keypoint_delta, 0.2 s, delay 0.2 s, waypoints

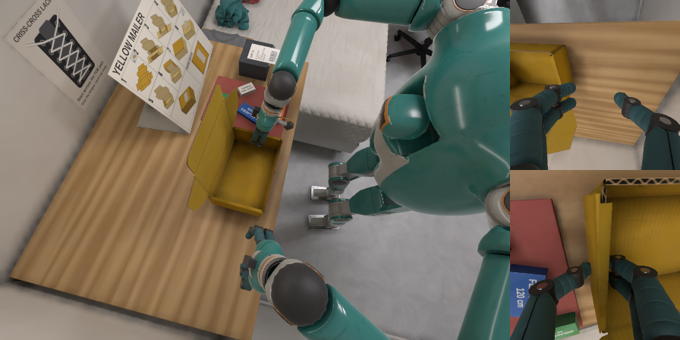R 41 701 370, -22 97 -14, -24 -19 -95, 3, tips 0 -11 143, 12 9 145, -12 9 145. L 14 552 5, -25 94 22, -31 13 -94, 50, tips 0 34 145, 12 -33 147, -12 -33 147. Base. Camera 741, 5 94 34, 100 -5 0

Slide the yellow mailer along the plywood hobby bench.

R505502499498498498499500506t500521488i500483492m500483491 L505498499499499500499499500t500500500i500500500m500500500 B498500500
